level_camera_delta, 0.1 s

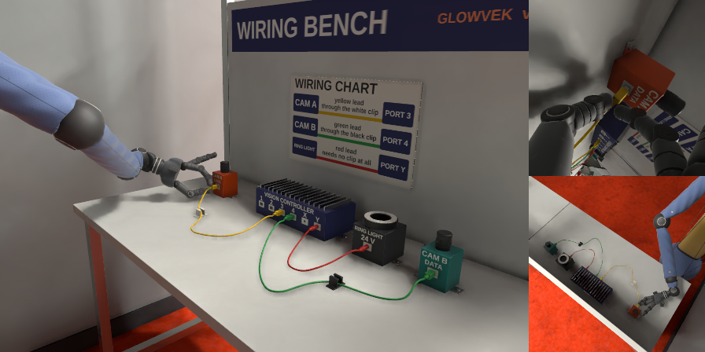R -211 470 1495, 90 42 11, 30 -79 53, 61, tips 0 -17 177, 15 127 155, -15 7 174. Base. Camera 518, 0 28 96, 100 -1 0

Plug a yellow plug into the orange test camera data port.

R503501503500500501486t500524489i500501500m500479489 B500500500
